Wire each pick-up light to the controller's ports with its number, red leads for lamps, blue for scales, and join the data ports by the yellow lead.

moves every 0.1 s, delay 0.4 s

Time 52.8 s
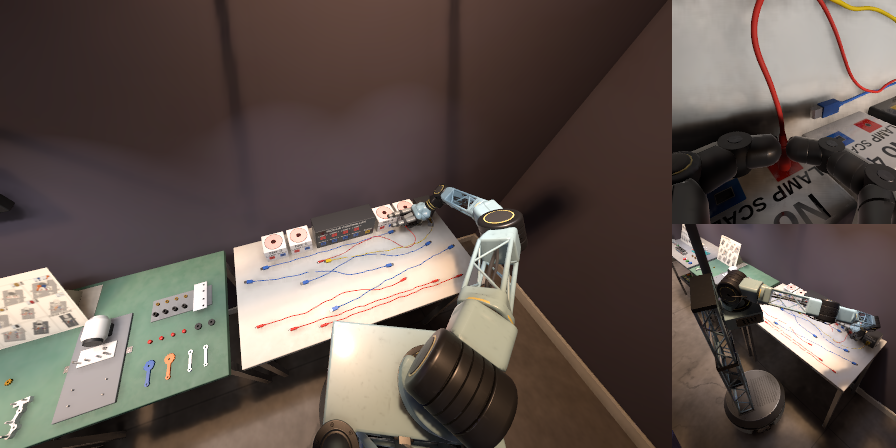C553 R600765448446584494418446481003t500485656i530622659m500512660r470624657e632647353 E506553

R500499504
R501499501
R501499500
R501499499
hold
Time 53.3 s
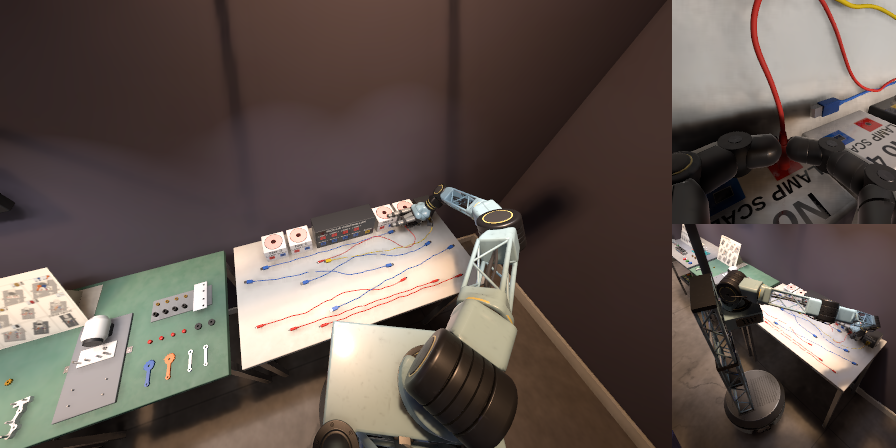C553 R600765448446584494418446481003t500485656i530622659m500512660r470624657e632647353 E506553

hold
R501499500t500511493m500479486
Rt500504498i500501499m500492496r500501499
R501499500501501500500t500499500i500501500m500499500r500501500
R500500500m500501500r500501500
Rt500499500i500501499
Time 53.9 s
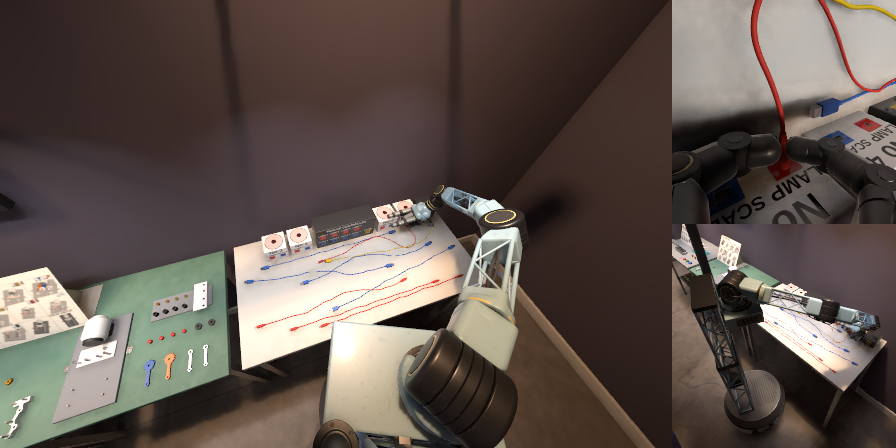C553 R600765447446584494418446481003t500485656i530622659m500512660r470624657e633647352 E506553

R500501500501500501500t500499500i500499501m500501499
R500500500t500496500i500501500m500502499
R501497498501500500500t500492500m500508499
R505489494501500499500t500491501i500502498m500511500
R507482487502500498500t500494501m500507500
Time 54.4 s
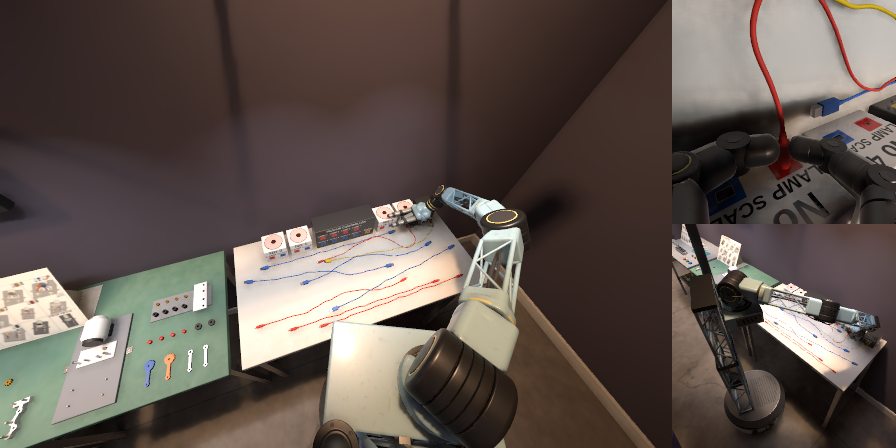C553 R600765447446584495418446481007t500484657i530623659m500514660r470624658e634646351 E506553

R499480479503499497500
R486483473504498496500i500503497
R474486471505498495500i500504496e520459484
R461489472507497493500e510456491
R449492473508496493500i500505496
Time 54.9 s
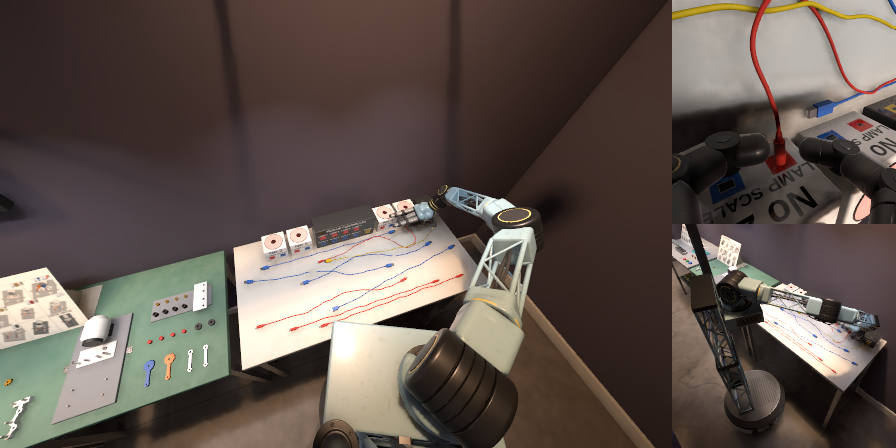C553 R602760443448585498417449479024t500476657i530621660m500523660r470623659e641637347 E506553

R437495477509496492500i500503497
R432498481509496492500i500503497
R430500487510495492500i500501499e454460532
R432503491510495493500e449470533
R441506496509496494500e449480531
